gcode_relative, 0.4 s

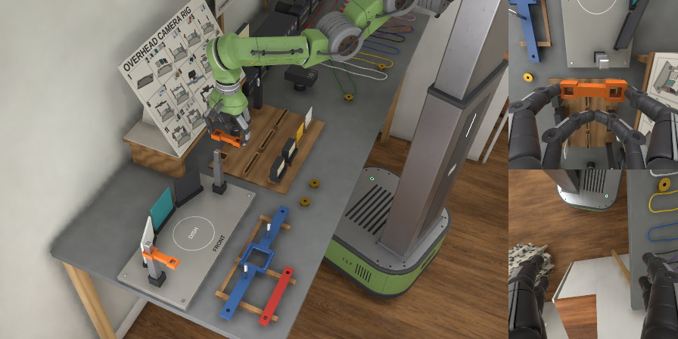R 84 -368 192, 0 0 -100, 98 17 0, 126, tips 18 -74 147, 18 74 147, -18 74 147, -18 -74 147. L 248 600 205, 0 -1 -100, 96 28 0, 77, tips 18 46 146, 18 -47 147, -18 -4 141, -18 7 141. Base. Camera -473 1285 1133, 46 -50 -73, -73 -68 0

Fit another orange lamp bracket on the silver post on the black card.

T2 G91 G1 X-16.3 Y19.8 Z-7.8 A0.1 B-0.3 C1.2 S62.5
